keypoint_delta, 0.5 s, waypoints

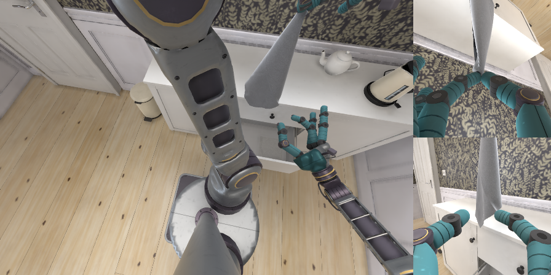R 380 689 343, -48 -12 87, 87 0 48, 50, tips 0 -41 232, 37 165 206, 0 38 235, -37 164 207. L 295 302 540, -19 86 47, -93 0 -37, 0, tips 0 13 232, 37 -124 232, 0 -14 236, -37 -124 232. Camera 1737, 0 93 37, 100 0 0

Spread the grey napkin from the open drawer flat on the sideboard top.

R516500503485500485488499498t500500500i500500500m500500500r500500500 L475499489533502514545501501t500487495m500521491
